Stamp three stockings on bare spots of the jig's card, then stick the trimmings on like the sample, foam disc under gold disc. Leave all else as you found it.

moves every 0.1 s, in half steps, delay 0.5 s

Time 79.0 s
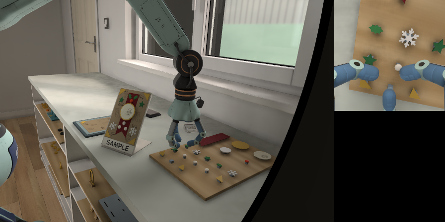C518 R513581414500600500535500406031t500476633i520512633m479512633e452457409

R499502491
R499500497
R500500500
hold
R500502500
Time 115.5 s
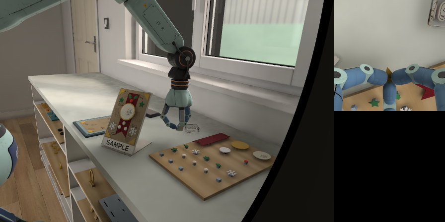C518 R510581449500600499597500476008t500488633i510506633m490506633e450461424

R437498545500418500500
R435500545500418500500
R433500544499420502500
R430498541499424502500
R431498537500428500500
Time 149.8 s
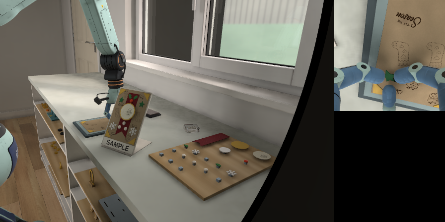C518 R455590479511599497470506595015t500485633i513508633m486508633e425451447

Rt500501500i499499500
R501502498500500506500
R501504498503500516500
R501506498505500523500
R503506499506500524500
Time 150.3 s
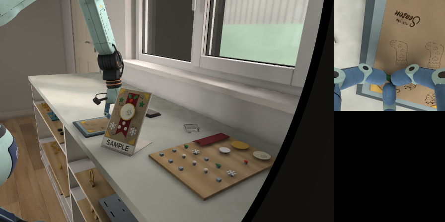C518 R455590480514599497468507595008t500487632i510506631m490506632e424451448

R503510499505500515500
R502510501
R500510500
R501510498
hold
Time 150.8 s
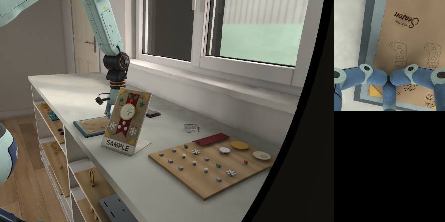C518 R455590480501600499468501595007t500488631i509505632m490506632e426452447

hold
hold
R498506499
R498504499t500495502i503502500m496502502
Rt500492502i507504500m492504502
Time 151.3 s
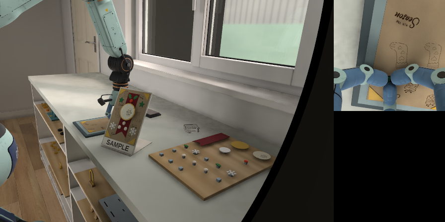C518 R455592480497600501468498595006t500489630i510505632m491506630e429453446

R499502497t500491502i508505500m491504502
Rt500491503m491504503
R500502500t500493502m493504502
R500500500t500494502m494503502
R500498500t500495503m498501501
R502492501t500499501
R502488501t500501501m502499500
R501492498t500503499
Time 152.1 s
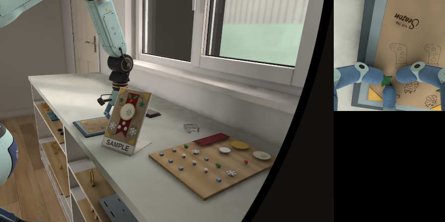C518 R454591480497600501468498595021t500482631i517510632m485509631e429453446

hold
Rt500502499
hold
Rt500506500i496498500m505498500
Rt500505500
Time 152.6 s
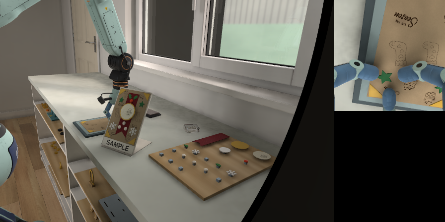C518 R455590480497600501468498595028t500477634i518510632m480511633e428452446

Ri496498500m505497500
Rt500504500i496497500m505497500
Rt500504500i496497500
Rt500504500i496498500
Rt500501499i497498499m503498498
Rt500499500i499500500m501499500
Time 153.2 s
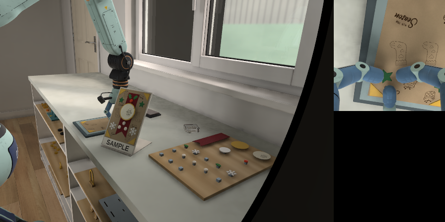C518 R455590479497600501468498595018t500484633i515509632m486509633e428452445

Rt500501500
R504502499499500497500
R507502498498500493500
R505504498
R502506501
R501510503
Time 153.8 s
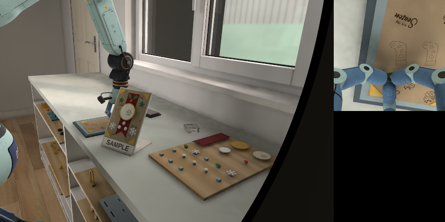C518 R455590479497600501468498595008t500487632i510506632m491505632e428452445

R501510503
R500510500
R499510497t500499501i500500501
R499510497m499501501
hold
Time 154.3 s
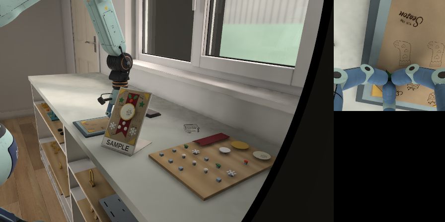C518 R456591479500600500468500595007t500489632i510506632m490505633e428452446

hold
R499496497t500484502i512506501m487508501
R503478499500502500500t500477502i518510501m481512501
R514452507500504500500t500480500i516509500m484509500
R529438515500504500500t500494499i507504500m493504500
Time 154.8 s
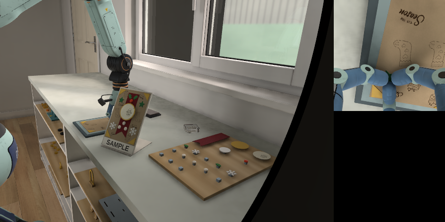C518 R456591479500600500468500595006t500489632i510506632m491505632e428453446

R558456521500504500500t500502499i501500500m500499500
R587486525500504500500t500504500i498499500m502499500
R602502518499504502500
R604504506500506500500
R600502494501506498500
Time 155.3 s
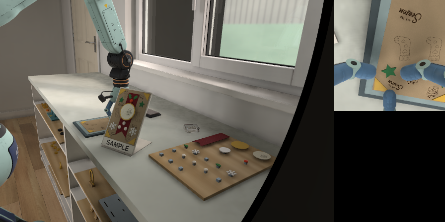C518 R457586480500600500469500595041t500470633i524514633m476514633e427450444

R597500484501506498500
R597502471501506498500
R593502459501506498500
R587500442500506500500
R577500428500506500500
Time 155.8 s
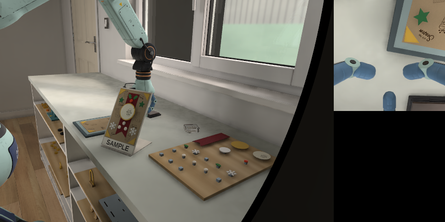C518 R480581484499600500473500596040t500472633i524514633m476514633e435457443

R565500419499506497500
R556500414499506497500
R544500407
R534500406500504500500
R527498401500506500500
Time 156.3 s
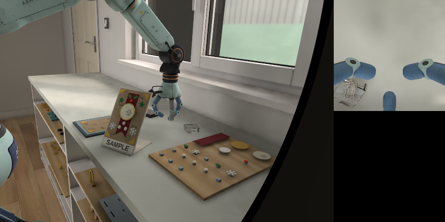C518 R506581475499600500479500598040t500472633i524514633m476514633e447467437

R521498406500506500500
R516498408498506499500
R510500419498504499500
R507500432500504500500
R504500446500504500500
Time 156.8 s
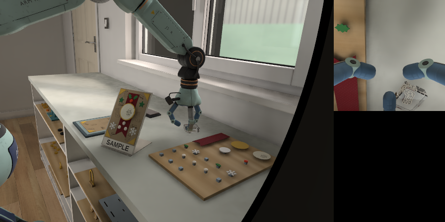C518 R520581450500600500484500599040t500472633i524514633m476514633e454469425

R503502463498504499500
R502502475
R502502490
hold
hold
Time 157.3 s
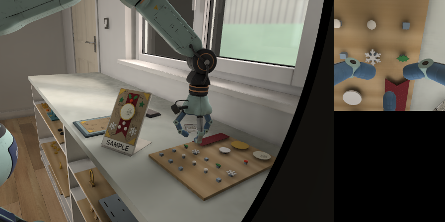C518 R524581427500600500489500599040t500472633i524514633m476514633e456466413

hold
R500510500
R500522500500502500500
R500530500
R500532500
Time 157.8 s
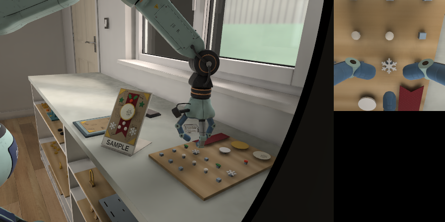C518 R525581421500600500490500600040t500472633i524514633m476514633e457466411

R500526500
R500518500
hold
R501502498
hold
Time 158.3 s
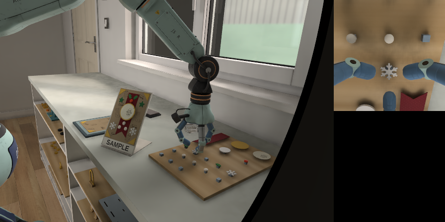C518 R525586421500600500491500600040t500472633i524514633m476514633e458468411

hold
Rt500505500i496498500m504497500
hold
Rt500505500i496498500m504497500
Rt500503500i496497500m504498500
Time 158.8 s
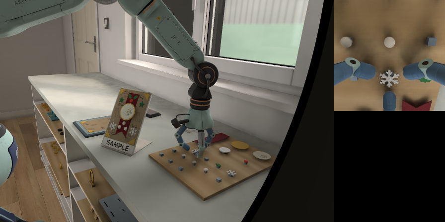C518 R525589421500600500491500600040t500472633i524514633m476514633e459471411

Rt500503500i496497500m504498500
Rt500503500i496497500m504498500
Rt500503500i496498500m504498500
Rt500504500i495498500m504498500
Rt500504500i499500500m500500499
Rt500504499i500500499m500500499
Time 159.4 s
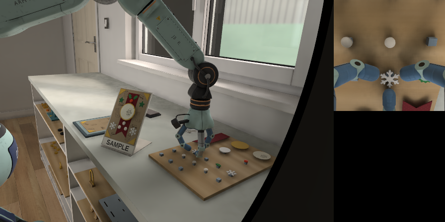C518 R525589421500600500491500600030t500478633i520511633m480511633e459471411

R500502500t500501499i497498498m503498498
Rt500500498
hold
hold
hold
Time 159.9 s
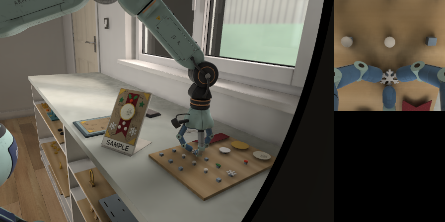C518 R525589421500600500491500600022t500482633i516509634m483510634e459471411

R502500501
hold
R502498501
hold
hold
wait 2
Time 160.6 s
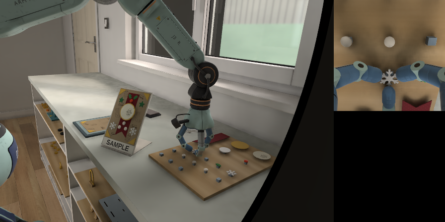C518 R525589421500600500491500600022t500481632i517509633m483509633e459471411

R500498500
hold
R500496500
R500486500
R498474506
R494466534
R487468565500498500500
R483480588500486500500
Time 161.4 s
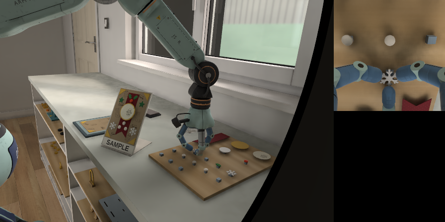C518 R525589421500600500491500600022t500481632i517509633m483509633e459471411

R479494601500474500500
R470502602500468500500
R460500600502462501500
R450500592502456501500
R444502586500454500500
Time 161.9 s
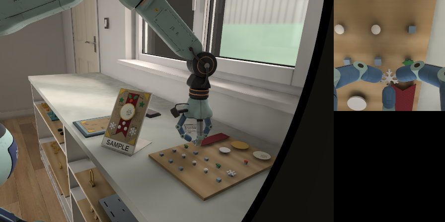C518 R524582428500600500491500600022t500481632i517508633m483509633e456467414

R441500581500452500500
R442496579500452500500
R434498576501454503500t500501500i496499498m503500499
R429500572501456503500
R422500563500458500500
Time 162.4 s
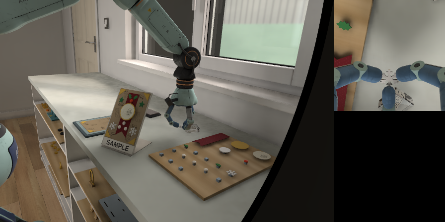C518 R514581455500600500459500591022t500481632i517508633m483509633e451466428

R414500556500462500500
R412498549502470501500
R412496545502478501500
R409496540499488502500
R403496533
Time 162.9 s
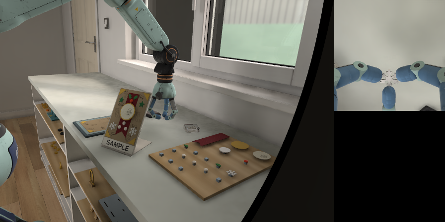C518 R497581477500600500424500564022t500481633i516509633m483509633e442462439

R399496521
R397496510
R394498498
R394502487
R401504473
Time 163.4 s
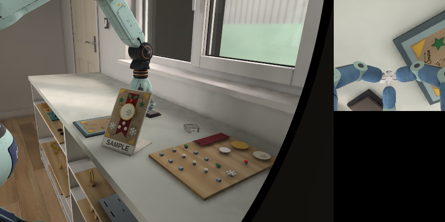C518 R472581490500600500410500543022t500481633i516509633m483509633e431455446

R415502465
R427508465
R441518470
R464530481
R481536489
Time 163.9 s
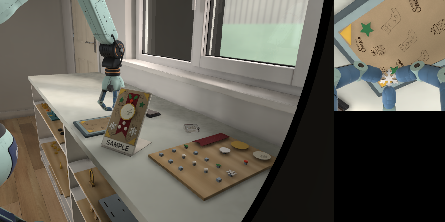C518 R443580492500600500410500543022t500481633i516509633m483510633e418447449

R493532495
R496522499
R500510500
R500502500
hold
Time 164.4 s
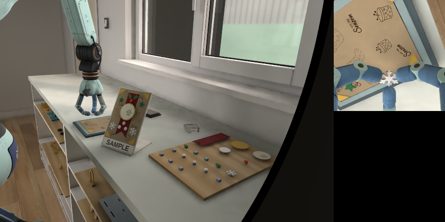C518 R425584484500600500410500543022t500481633i516509633m483510633e412443449

Ri497499498m503498498
R500502500
R500504500
R500506500
R500506500
R500506500
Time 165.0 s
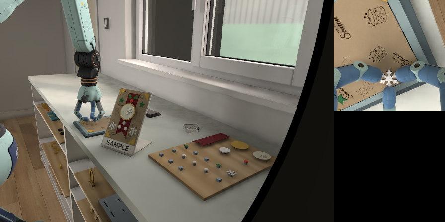C518 R424589483500600500410500543022t500481633i516509633m483510633e413446452

R500504500
R500504500
hold
hold
Ri498500499m502499499
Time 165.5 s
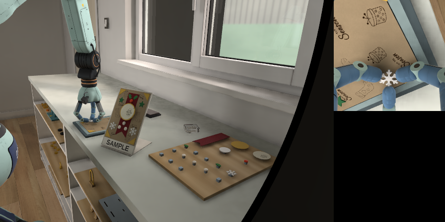C518 R424590483500600500410500543022t500481633i516509633m483509633e413447452

Rt500501500i499500500m501499500
Rt500499500i501501500m499501500
Rt500496500i503502500m497502500
Rt500495500i504502500m496502500
Ri504502500
Rm498501500
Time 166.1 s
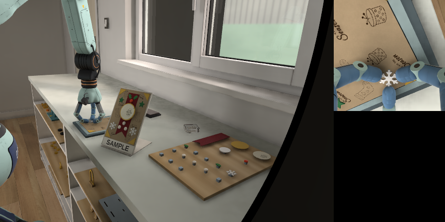C518 R424591483500600500410500543022t500481633i516509633m483509633e414448453

hold
hold
R500498500
R500496500
R500494500
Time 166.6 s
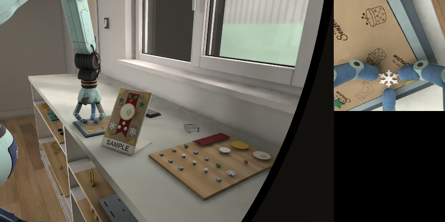C518 R424591483500600500410500543031t500476633i520511633m480511633e414448453

R498494499t500501500
R498496499
R500498500
hold
hold
Rt500505500i495498500m505498500
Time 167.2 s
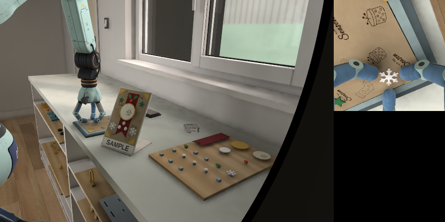C518 R424590483500600500410500543032t500476633i521511633m479511633e413447452

hold
Rt500505500i495498500m505498500
Rt500504499i495497499m505497499
Rt500504500
Rt500500499i498499499m502499499
Rt500502498i496497497m504497497
Rt500500499i499499499m501499499
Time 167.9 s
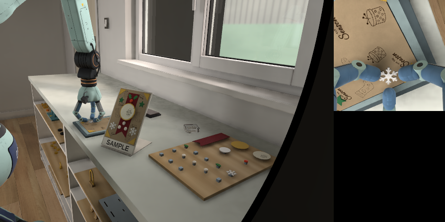C518 R424590483500600500410500543025t500480633i518510633m482510633e413447452

R500502500t500503499i497498498m503498498
R502504501t500504499i495498498m505498498
R502508501t500504498i495497497m505497497
R501512503t500499501i501501502m499501502
R501510503t500498502i504502503m496502503
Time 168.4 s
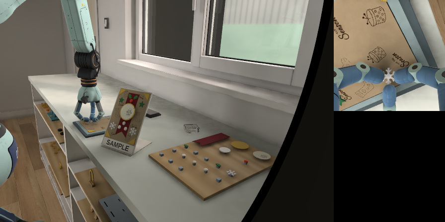C518 R424590483500600500410500543015t500484632i513507632m487508632e413447452

R502508501
R500508500t500497503i504503503m496502503
Ri505503504m495503504
Rt500496504
Ri506503504m494503504
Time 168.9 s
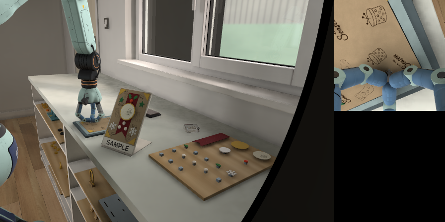C518 R424592484500600500410500543005t500488630i508505629m492505629e414448453

Rt500495505i506503505m494503505
Rt500495505i506504505m494503505
R500508500500500500500t500494505i506504505m494503505
Ri506504505m494504505
Ri506503504
Ri506503504m494503504
Rt500495504i506503504
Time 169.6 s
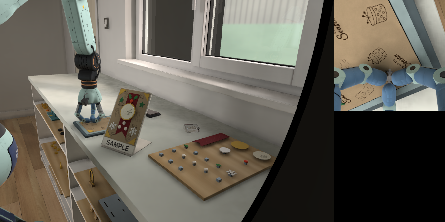C518 R425592484500600500410500543010t500487631i511506631m489506631e414448453

hold
R500504500500504500500t500481504i517510503m483510503
R498490499500512500500t500477504i520512503m480511502
R512470502500518500500t500477503i519511502m482510501
R533446508500520500500t500496498i504502499m498501498
R560450517500522500500t500506497i495497498m505497498
R581474529500524500500t500509497i492496498
R598490535500526500500t500506498m504498499
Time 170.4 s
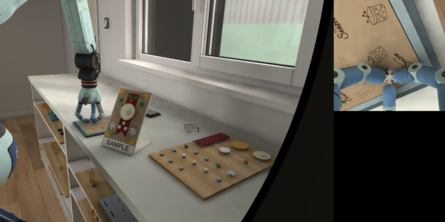C518 R425591484500600500410500544020t500483633i516509633m484509633e414448453

R602496528498528499500
R606498519500530500500t500501500i499499499
R605500510500530500500m501500500
R605500497501532498500
R599502485501532498500
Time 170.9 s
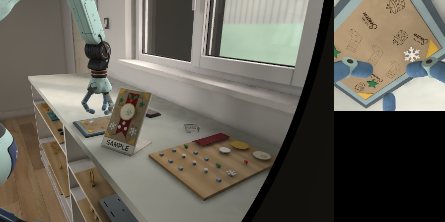C518 R437581488500600501421500561045t500470634i527515634m474515633e416444447

R599502472501534498500
R599502461501536498500
R595502454500536500500
R594502447500536500500
R593502438499538497500
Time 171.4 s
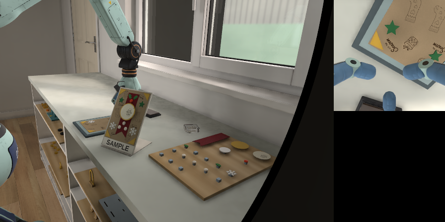C518 R465580492500600500441500581040t500472633i524514633m476514633e428453447

R586500433499538497500
R579500428501536498500
R575502423500536500500
R572504418500538500500
R567502416501538498500
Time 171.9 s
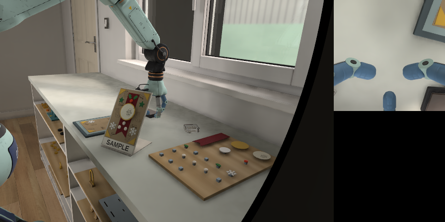C518 R492581481499600500471500596040t500472633i524514632m476514633e440462441

R559500413499536497500
R555498413498536499500
R553498413500536500500
R550496408500534500500
R545496404498534499500
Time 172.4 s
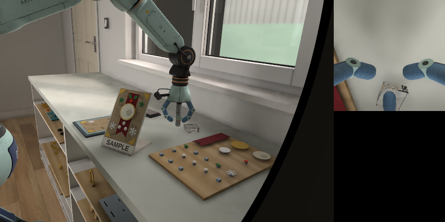C518 R514581460499600500507500600040t500472633i524514632m476514633e451468430

R542496400498532499500
R540498400501530498500
R538502395500530500500
R534502400500528500500
R528502406498528499500
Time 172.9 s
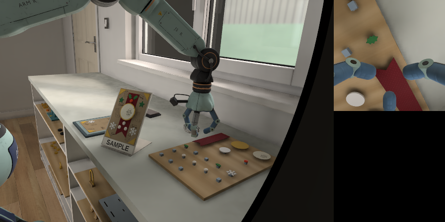C518 R530581436500600500540500591040t500472633i524514632m476514633e458472417

R523502423498524499500
R520502437500524500500
R516502455501522498500
R511504470498518499500
R509502482498514499500
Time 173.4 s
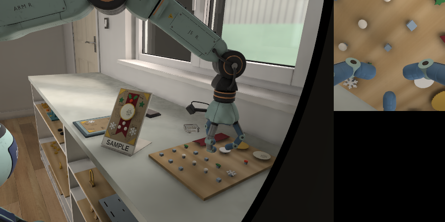C518 R540580408500600500566500576040t500472633i524514632m476514633e463478403

hold
hold
hold
R499510502
R501522503
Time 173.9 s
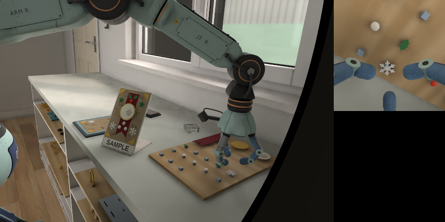C518 R545581392500600500580500560040t500472633i524514632m476514633e466484395

R502532501
R501532498
R498526499
R500516500500502500500
R500508500
